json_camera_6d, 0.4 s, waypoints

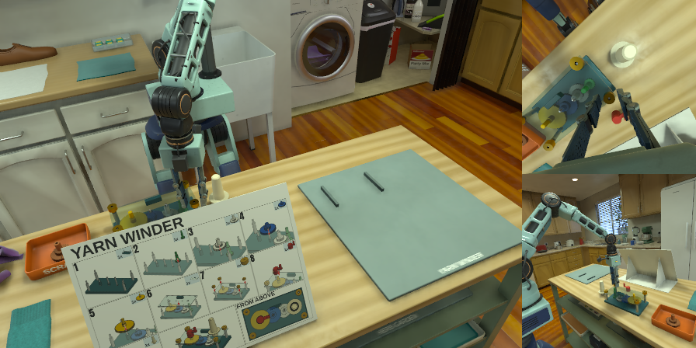R -178 66 999, 6 79 61, 100 -5 -3, 38. Base. Camera 740, -6 -79 -61
{"arm": {"position": [-0.178, 0.066, 0.999], "rotation": [-0.003, -0.610, 0.792, 0.998, -0.047, -0.032], "gripper": 0.038}, "base": [0.000, 0.000, 0.000]}

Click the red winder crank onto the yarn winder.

{"arm": {"position": [-0.179, 0.054, 0.969], "rotation": [-0.604, -0.457, 0.653, 0.795, -0.405, 0.451], "gripper": 0.038}, "base": [0.000, 0.000, 0.000]}
